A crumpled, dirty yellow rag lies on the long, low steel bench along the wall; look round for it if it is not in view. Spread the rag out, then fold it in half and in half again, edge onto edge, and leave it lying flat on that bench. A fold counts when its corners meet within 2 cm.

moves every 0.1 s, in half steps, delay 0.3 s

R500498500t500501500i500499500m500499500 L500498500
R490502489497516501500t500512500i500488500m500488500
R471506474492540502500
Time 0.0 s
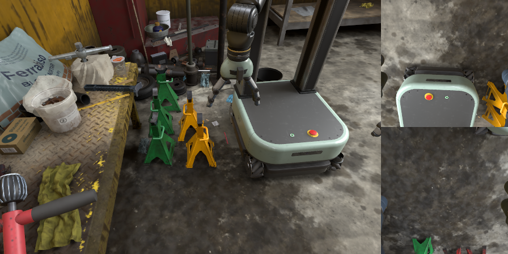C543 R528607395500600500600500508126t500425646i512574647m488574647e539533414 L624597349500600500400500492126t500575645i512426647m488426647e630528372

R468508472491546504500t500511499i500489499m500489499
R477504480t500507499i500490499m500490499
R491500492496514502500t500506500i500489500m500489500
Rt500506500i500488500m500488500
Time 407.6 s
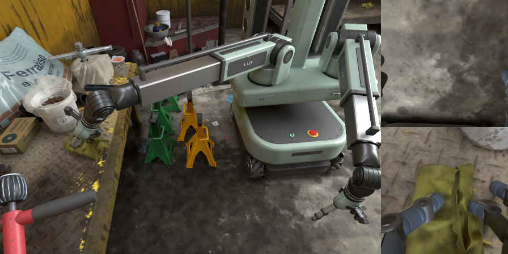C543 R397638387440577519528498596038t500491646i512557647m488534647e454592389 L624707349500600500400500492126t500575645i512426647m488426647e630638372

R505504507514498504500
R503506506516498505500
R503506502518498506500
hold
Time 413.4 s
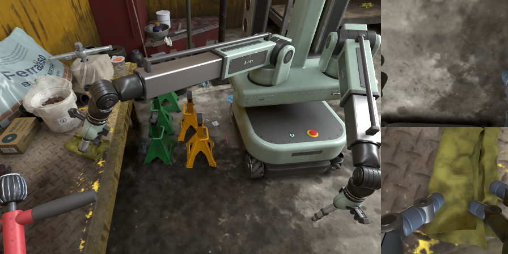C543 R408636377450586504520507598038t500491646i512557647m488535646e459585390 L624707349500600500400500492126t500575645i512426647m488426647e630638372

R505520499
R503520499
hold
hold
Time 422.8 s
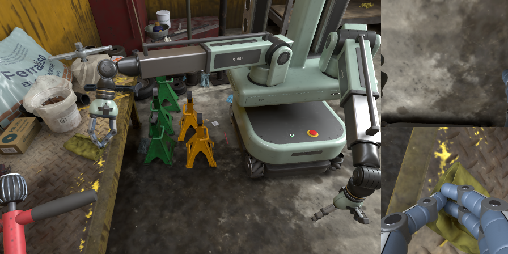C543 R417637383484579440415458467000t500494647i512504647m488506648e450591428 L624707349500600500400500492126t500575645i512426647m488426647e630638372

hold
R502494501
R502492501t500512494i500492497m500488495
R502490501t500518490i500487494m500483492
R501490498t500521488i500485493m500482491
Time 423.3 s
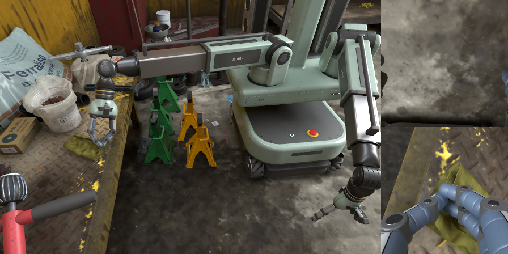C543 R417637383485579440416458465000t500495646i512503646m488506648e450591428 L624707349500600500400500492126t500575645i512426647m488426647e630638372

R500486496
R501480494i500486493
R501474491
R500468488m500483491
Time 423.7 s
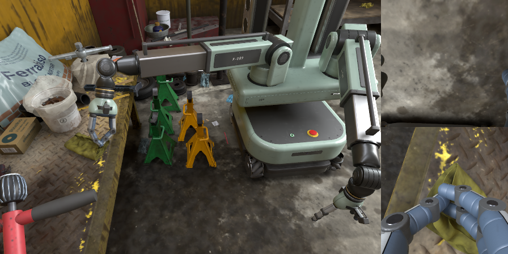C543 R417636383485579440416458465000t500497645i512501646m488503647e450590428 L624707349500600500400500492126t500575645i512426647m488426647e630638372

R499474490
R501484494
hold
hold
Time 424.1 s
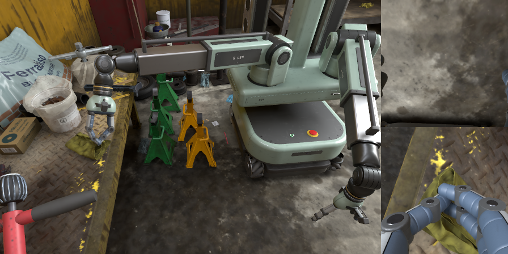C543 R417632382485579440416458465000t500498645i512501646m488504648e450587427 L624707349500600500400500492126t500575645i512426647m488426647e630638372

hold
R501494498
R500490496503500499500
R499480486510500499500
R501470475515500497500
R499466467519500495500
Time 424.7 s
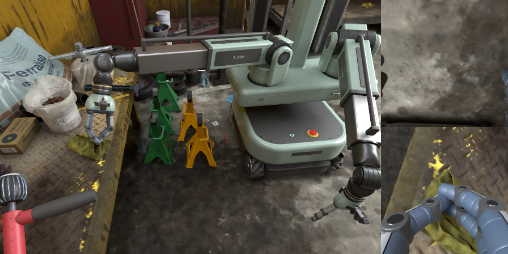C543 R417631381485579440416458465000t500498645i512501646m488504648e450586426 L624707349500600500400500492126t500575645i512426647m488426647e630638372

R499466462521500496500
R496472459521500496500
R494478455520500498500
R495484453513500501500m500489494
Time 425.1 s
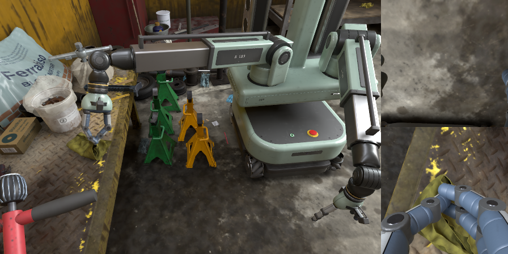C543 R417628378486583446416462462000t500498645i512501646m488502647e448581420 L624707349500600500400500492126t500575645i512426647m488426647e630638372

R495492453505500507500
R495498458500500512500
R496502463497500512500t500495501i500502500m500506501
R498502476
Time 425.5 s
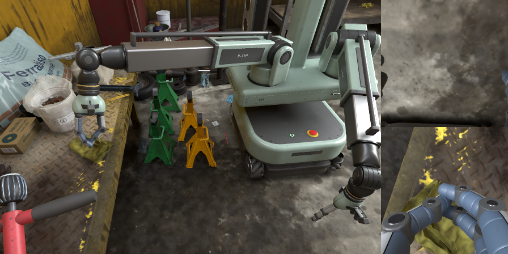C543 R416624371488589456415467458000t500500644i512502646m488498645e446574409 L624707349500600500400500492126t500575645i512426647m488426647e630638372

Rm500506501
R500498496t500499500i500498499m500502501
Rt500500499m500502501
Rt500498501i500499500m500504502
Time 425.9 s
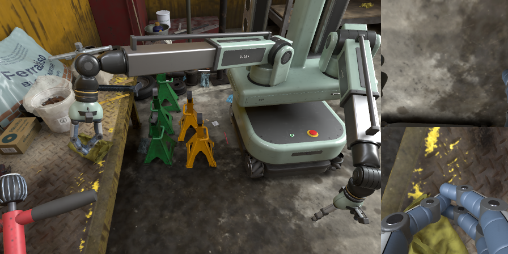C543 R415624365482588456417462459000t500498644i512504647m488500645e447575404 L624707349500600500400500492126t500575645i512426647m488426647e630638372

Rt500497501
Rm500504501
Rt500497500m500505501
hold
Ri500499499
hold
R501500503501508498500t500495501i500501500m500507502
R500506507503524495500t500486502i500511501m500517503
R500510512504542489500t500475502i500517501m500528504
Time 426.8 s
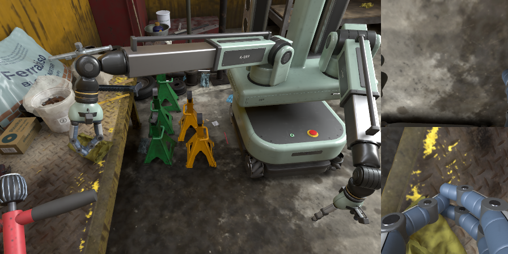C543 R415625364482588455417462459000t500497643i512503646m488500644e448575403 L624707349500600500400500492126t500575645i512426647m488426647e630638372

R500512516505556484500t500475502i500522501m500524503
R499512518505566484500t500482500i500518500m500519500
R500514521504572486500t500492500m500509499
R499512522503578488500
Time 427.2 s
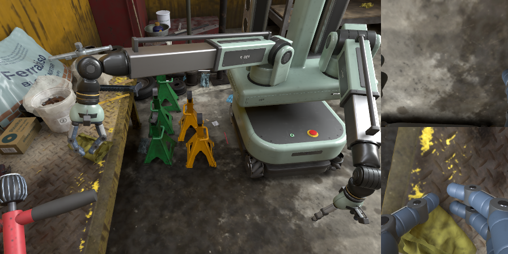C543 R415626366479589460410466471018t500480645i512514647m488518648e449576402 L624707349500600500400500492126t500575645i512426647m488426647e630638372

R498510524501582491500i500502500m500501500
R498508524499584495500t500501500m500499500
R498506524497586498500
R497502526494588499500
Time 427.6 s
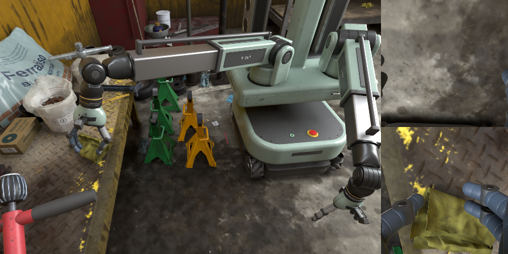C543 R414629369472592471404474510044t500469645i512528647m488530647e452577400 L624707349500600500400500492126t500575645i512426647m488426647e630638372

R497500526492588502500t500501500
R497496526490588506500m500499500
R498494524487586511500t500501501i500499500
R498492524485584514500
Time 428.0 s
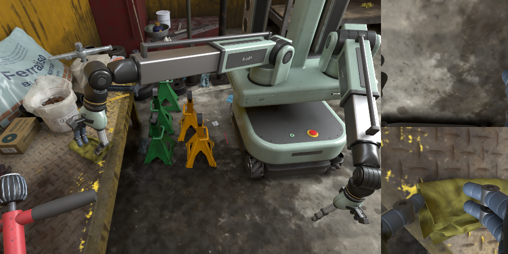C543 R413630374464592485420477556043t500469645i512529647m488529647e456578397 L624707349500600500400500492126t500575645i512426647m488426647e630638372

R497490521484580516500t500501500
R497488521483576518500
R498486520482570519500
R499484518482564522500
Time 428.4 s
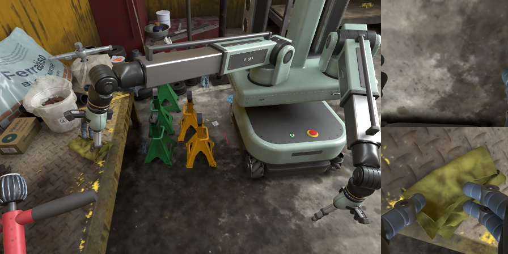C543 R412629378455589499458480588041t500470646i512528647m488529647e460579393 L624707349500600500400500492126t500575645i512426647m488426647e630638372

R498484515482558522500
R498486511484548519500
hold
R500494504
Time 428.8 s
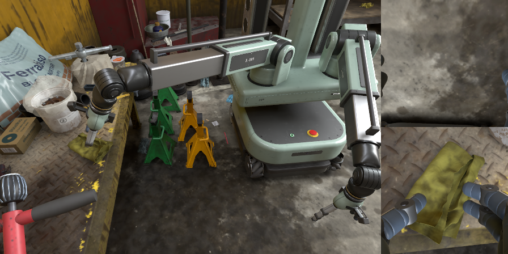C543 R412627382447584510498487599040t500471645i512528647m488529647e464580391 L624707349500600500400500492126t500575645i512426647m488426647e630638372

R501496503499504502500
hold
hold
Rt500502500i500508500m500493500
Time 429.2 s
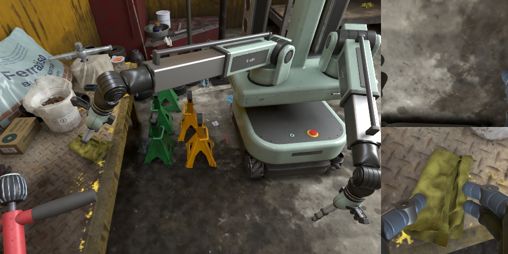C543 R411626383443581514515493599040t500471645i512528647m488529647e465580389 L624707349500600500400500492126t500575645i512426647m488426647e630638372

Ri500513500m500491502
Rm500491501
Rm500490500
Rm500488499
Rm500489498
